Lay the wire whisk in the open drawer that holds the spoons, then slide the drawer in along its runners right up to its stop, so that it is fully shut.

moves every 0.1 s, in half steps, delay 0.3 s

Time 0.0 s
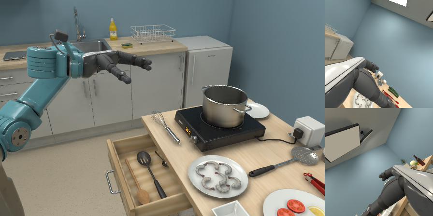C530 R457600316566493574570470435096t515488623i521606624m504606625e378656248 L487556398590523464463502407096t515512623i521394624m504394625e425569458

hold
L501502498
L504506495497504503500
L508514488493510508500
L512524481487514515500
L515536471479520521500
L514542460472526525500
L513546452466530529500
L507548444456534535500
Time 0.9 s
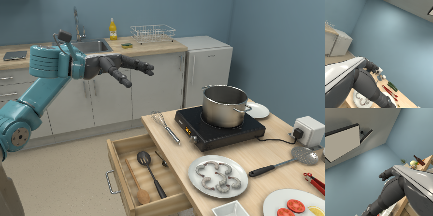C530 R457600316566493574570470435096t515488623i521606624m504606625e378656248 L488560394585527456456493411096t515512623i521394624m504394625e426572459

L500544437446536540500
L493532435437536543500
L487514433425536546500
L483492438414534549500
L486466452403532552500
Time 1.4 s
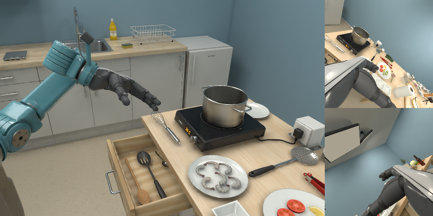C530 R457600316566493574570470435096t515488623i521606624m504606625e378656248 L489572378559525423443446439096t515512623i521394624m504394625e429580461

L494440473393526555500
L510418503386518557500
L532404539379510559500
L558402583375502560500
L583414626372496563500
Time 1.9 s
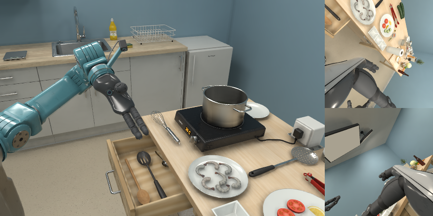C530 R457600316566493574570470435096t515488623i521606624m504606625e378656248 L486562366535470411473406521096t515512623i521394624m504394625e430593464

L604442668369488565500e482562511
L616480701371480565500e473556513
L619528727373472566500
L611576739377466567500
L591622737381464566500
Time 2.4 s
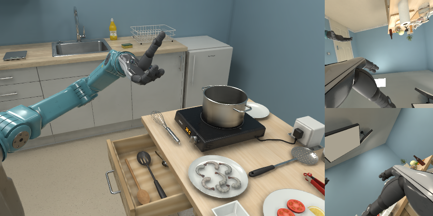C530 R457600316566493574570470435096t515488623i521606624m504606625e378656248 L507540398569430480508480598096t515512623i521394624m504394625e426608467

L563662724386460564500e467548505
L534690703393458562500
L508706674402460560500
L481708643412462557500
L460698609421464553500e466526502
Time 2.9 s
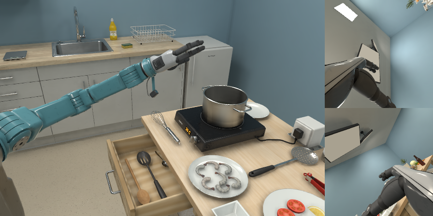C530 R457600316566493575570470435096t515488623i521606624m504606625e378656248 L530565455588492548469565569096t515512623i521394624m504394625e419618468

L446680580428466549500e468518503
L439656557437470543500e472516502
L438632538447474538500e475514501
L442608524457480533500
L452582514467484525500
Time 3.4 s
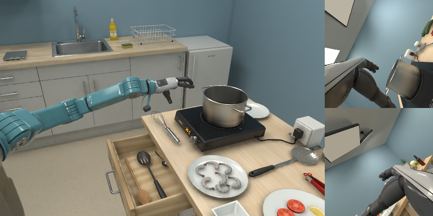C530 R457600316566493574570470435096t515488623i521606624m504606625e378656248 L521625492550575544421560488096t515512623i521394624m504394625e409628469

L462558507475488520500
L477534501486492512500
L489514501494496506500
hold
L502500501500500500500
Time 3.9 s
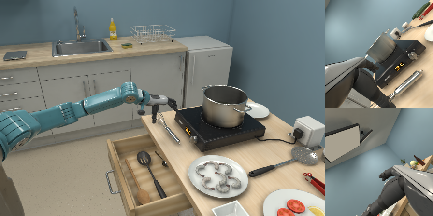C530 R457600316566493574570470435096t515488623i521606624m504606625e378656248 L507649496524595522414531460096t515512623i521394624m504394625e405631468

hold
hold
L506514502t500497501i500503501m500504500
L512530502t500491501i500509501m500510500
L518540503t500488501i500511501m500512500
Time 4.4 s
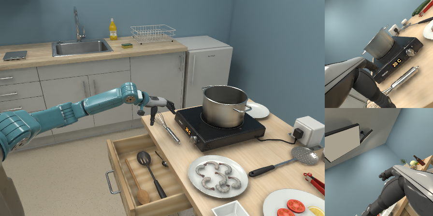C530 R457600316566493574570470435096t515488623i521606624m504606625e378656248 L506650496522595520414529459096t515512623i521394624m504394625e405631468

L518540503t500488500i500512500m500512500e508496500
L517542505t500489500i500511500m500512500
L515542505498500499500t500488500i500511500m500512500
L515536505t500487500i500511500m500512500
L511530504t500488500i500511500m500512500
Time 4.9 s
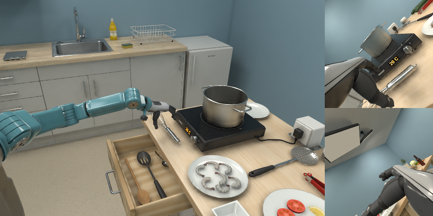C530 R457600316566493574570470435096t515488623i521606624m504606625e378656248 L510658497522595521414529459075t515498624i521409626m504408625e407631468

L508522502t500497500i500502500m500501500
L505518504t501484498i500510499m500505499
L503514503t500499500i500504500m500503500
L503514503t500498500i500503500m500502500
Lt499504500m500501500
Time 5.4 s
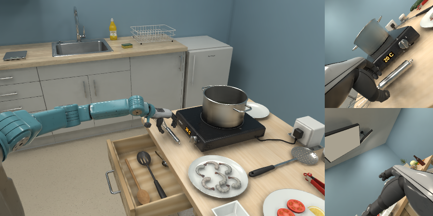C530 R457600316566493574570470435096t515488623i521606624m504606625e378656248 L513667498522595520414529458047t515484625i521422626m504422625e410631467

Lt500501500m500501500
hold
Lt500502501
hold
L499506502t500496500i500505500m500505500
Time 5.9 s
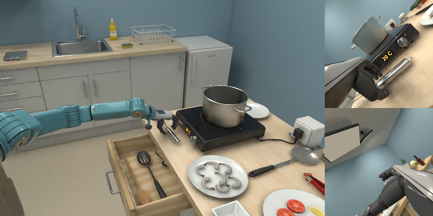C530 R457600316566493574570470435096t515488623i521606624m504606625e378656248 L514668498523595520414529458038t515479624i521426625m504426625e410631467

L501508502
L503510503t500495500i500505500m500505500
Lt500496500i500505500m500505500
Lt500497500i500505500m500505500
Lt500497500i500506500m500505500
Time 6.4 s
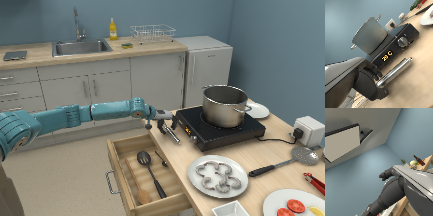C530 R457600315566493574570470435096t515488623i521606624m504606625e378656248 L514668498523595520414529459032t515477624i521430626m504430625e410631467

Lt500497500i500506500m500505500
Lt500497500i500506500m500505500
Lt500497500i500506500m500505500
Lt500501500i500501499m500505500
Lt500499500i500503499m500500499
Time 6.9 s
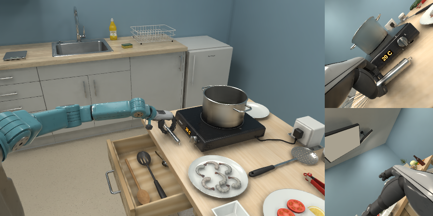C530 R457600316566493574570470435096t515488623i521606624m504606625e378656248 L514669498522595520414529459018t515471624i521439626m504438625e411631467

Lt501494499i500504498m500500499
L498496501t501490498i500507498m500501499
L499476502t501491498m500502499
L495450490m500503499
L482432471t501492498
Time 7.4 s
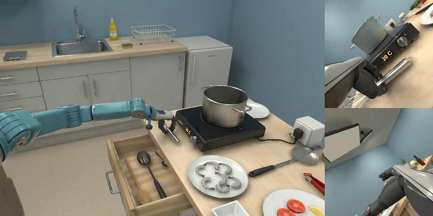C530 R457600316566493574570470435096t515488623i521606624m504606625e378656248 L514669498522595520414529459015t515471624i521442625m504440625e411631467

L466438448m500503499
L453464427499500502500e460518500
L445486414499500504500e456520499
L440496409499498504500e457522495
L441498407499498504500e464522493
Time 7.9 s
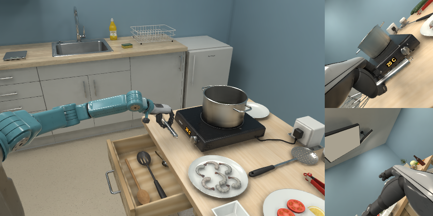C530 R457600316566493575570470435096t515488623i521606624m504606625e378656248 L509656491523595520414529458014t515470624i522442625m504441625e405633468

L441498407496500505500e468518494
L440506409496500505500e473516494
L442514409498498506500e477516493
L453536423e478518491
L466566448497498503500e476520489
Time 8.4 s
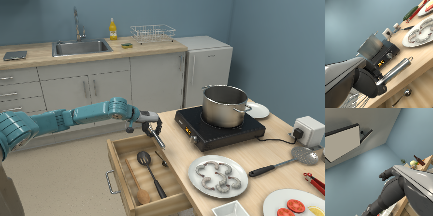C530 R457600316566493574570470435096t515488623i521606624m504606625e378656248 L494655467520596519413526457014t515470624i522442625m504441625e395638466

L482578471496500505500
L493566488
L499542496499500502500
L500518500
hold
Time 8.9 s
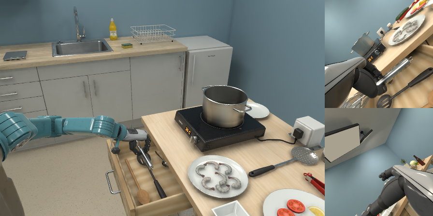C530 R457600316566493574570470435096t515488623i521606624m504606625e378656248 L484668452517597518413523456014t515470624i522442625m504441625e389643463

hold
L498500499
L500504500
L502520501
L504540501500498500500
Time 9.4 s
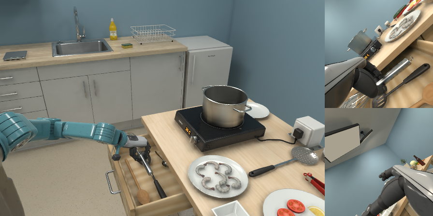C530 R457600316566493574570470435096t515488623i521606624m504606625e378656248 L484672452516597518413522456014t515470624i522442625m504441625e389644463

L506564502500496500500e495516488
L508580502500496500500e496522484
L506588502498496499500e498528480
L506586502498496499500e498530479
L504566501e500524481
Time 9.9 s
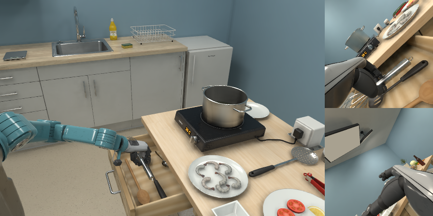C530 R457600316566493574570470435096t515488623i521606624m504606625e378656248 L485680452516597518414522455013t515470624i522442625m504441625e389646461

L502546501501498498500e498516485
L500532500
L500524500500500500500
L500514500
hold
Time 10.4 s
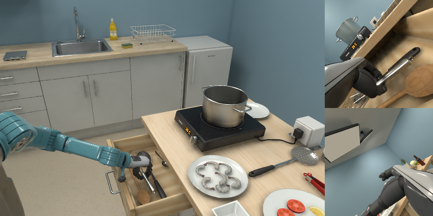C530 R457599316566493574570470435096t515488623i521606624m504606625e378656248 L486700453516597518415523452013t515470624i522442625m504441625e388653456

hold
Lt501493498i499504499m500502499
L500498500t500498500i500501500m500501500
Lt500501500i500499500m500499500
L499494502t500502500m500499500
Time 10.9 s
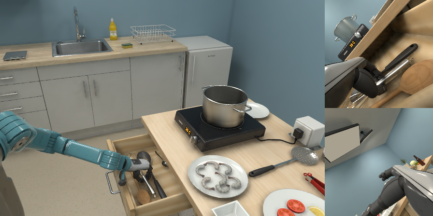C530 R457600316566493574570470435096t515488623i521606624m504606625e378656248 L486703453516597518415522452013t515470624i522442625m504441625e388654455

L498488501500502500500t500502500i500498500m500498500
L496476501501504498500t500502500i500497500m500497500
L491452501499508496500t500505500i500493500m500493500
L484430504499512496500t500508500i500489500m500491500
L479412506499516496500t500505500m500492500
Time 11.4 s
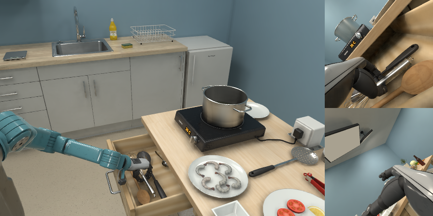C530 R457600316566493574570470435096t515488623i521606624m504606625e378656248 L486701453516597518415522453019t515473624i522440626m504439625e387652456

L472404508500518494500t500501500e455444530
L452414513498520493500e427444520
L429434520498522493500e396464491
L410462529498522493500e373488457
L400486532499520491500e368486439
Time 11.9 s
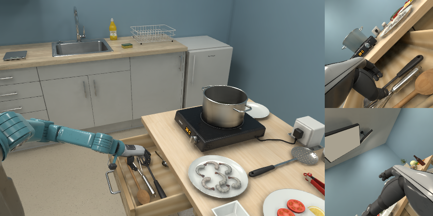C530 R457600316566493575570470435096t515488623i521606624m504606625e378656248 L481680454523596515410527464035t515479624i522429626m504429625e376640463

L396500533499520491500e374470434
L396504533498518493500e392448442
L405506531498516493500e417432456
L415508531499516496500e434442461
L422520530499514496500e452496444
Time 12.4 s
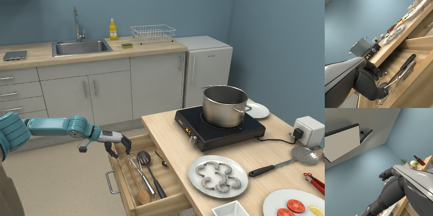C530 R457600316566493575570470435096t515488623i521606624m504606625e378656248 L459673460531595509407532480035t515478624i522428626m504429625e349635452

L429546526499512496500e471558424
L447574515499510496500e492580431
L473596506499506498500e512574454
L491604501e525566472
L498604499e529558480
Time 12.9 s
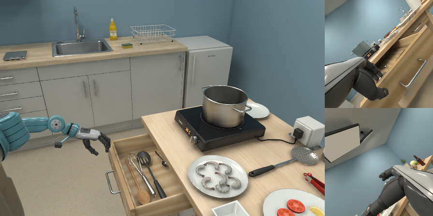C530 R457600316566493574570470435096t515488623i521606624m504606625e378656248 L435680469537593503407537493035t515478624i522428626m504429625e333635433

L499590498e524542489
L501568498e519530491
L500542500e514520494
L500518500e507508498
Le502502501
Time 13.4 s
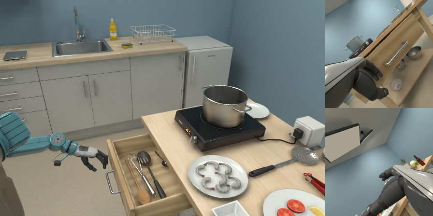C530 R457600316566493575570470435096t515488623i521606624m504606625e378656248 L433706469538593502408538494035t515478624i522428626m504429625e340649428

hold
L500500500
hold
L511500505
L526500510
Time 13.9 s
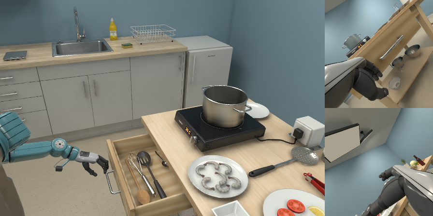C530 R457600316566493574570470435096t515488623i521606624m504606625e378656248 L433709469537593502407537494035t515478624i522428626m504429625e340650427

L541500515501500498500
L549500517501498498500
L564500522501494496500
L576500525501494496500
L581498529501494496500m500497501
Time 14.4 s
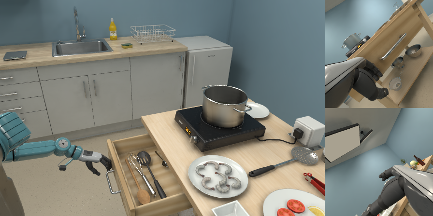C530 R457600316566493574570470435096t515488623i521606624m504606625e378656248 L439710471538592502408538494034t515478624i522428626m504430625e345652432

L581498529501492498500e556504549
L581498529501492496500e559504545
L582498527501492496500m499497500e562508538
L582498527501492496500e566510531
L579498528501492496500m499496500
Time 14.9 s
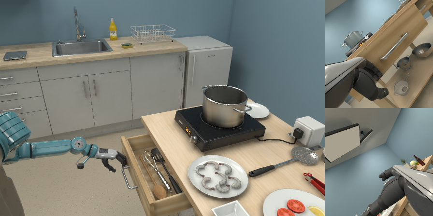C530 R457600316566493574570470435096t515488623i521606624m504606625e378656248 L456710477540591505409541490034t515478624i522428626m505430625e356655440

L579498528501492496500
L579500528501492496500
L577500528501494496500m499495501
L573500527501494496500
L560500523501494498500m500494501
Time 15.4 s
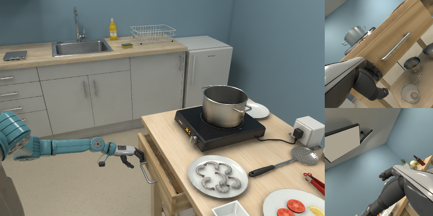C530 R457600316566493574570470435096t515488623i521606624m504606625e378656248 L479709485544590509412545483034t515478624i522428626m504430625e377658449

L545498516501496498500
L530500511
L522500509
L519500506m500494501
L515500505
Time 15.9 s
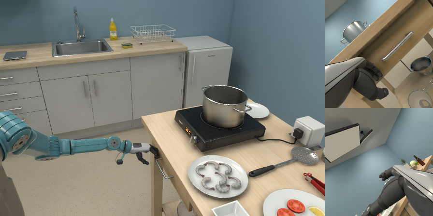C530 R457600316566493574570470435096t515488623i521606624m504606625e378656248 L495709491546588511414547480034t515478624i522428626m504429625e392659450

L513502504
Lm499490502
L511502504m499488502
Lm499487502
Lm499486502
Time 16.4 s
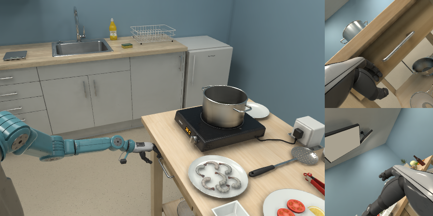C530 R457599315566493574570470435096t515488623i521606624m504606625e378656248 L497709492547588512415548480032t515478624i522428626m505433624e394659450

L502502501t500504500i500496500m499481502
L485502493498500506500t500510500i500491500m499473501
L459498483498500508500t500515500i500486500m499469500
L431488473497500510500t500517500i499484500m499464497
L410480466496502511500t500514500i499486500m500479497
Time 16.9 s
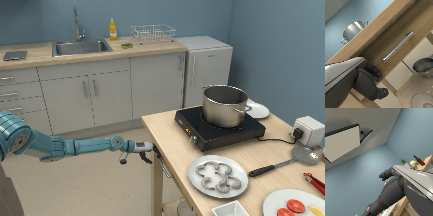C530 R457600316566493574570470435096t515488623i521606624m504606625e378656248 L496710491546588512415548479037t515480624i522426626m504429625e392659450

L404466464496502511500m500501500e401500474
L408452466496500511500m501511502
L411446469496500511500m501511502
L423450472497500510500
L440462477498500508500m500503500
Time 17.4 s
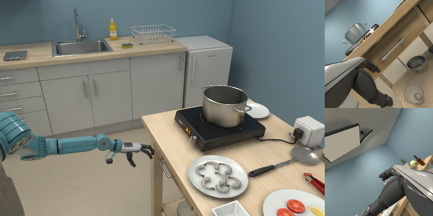C530 R457600316566493574570470435096t515488623i521606624m504606625e378656248 L477704484539591510411540479084t515500625i521406626m504397624e369658446

L463476484
L483490493498502501500
L494498498
hold
hold
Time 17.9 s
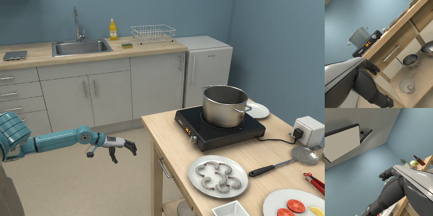C530 R457600316566493574570470435096t515488623i521606624m504606625e378656248 L461693478534594509409535478080t515501625i521406626m504406625e357654443

hold
hold
hold
hold
hold
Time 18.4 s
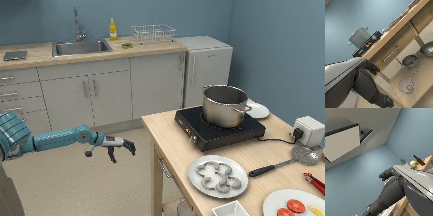C530 R457600316566493574570470435096t515488623i521606624m504606625e378656248 L461693478534594508409534478080t515501625i521406626m504406625e356653443

hold
hold
hold
hold
hold
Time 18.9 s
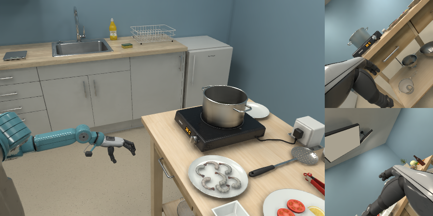C530 R457600316566493574570470435096t515488623i521606624m504606625e378656248 L461693478534594508409534478080t515501625i521406626m504406625e356653443

hold
hold
hold
hold
hold
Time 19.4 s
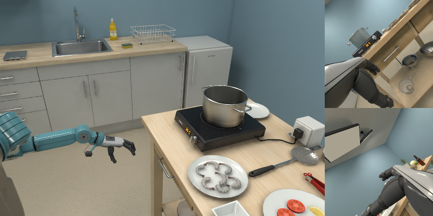C530 R457600316566493574570470435096t515488623i521606624m504606625e378656248 L461693478534594508409534478080t515501625i521406626m504406625e356653443

done
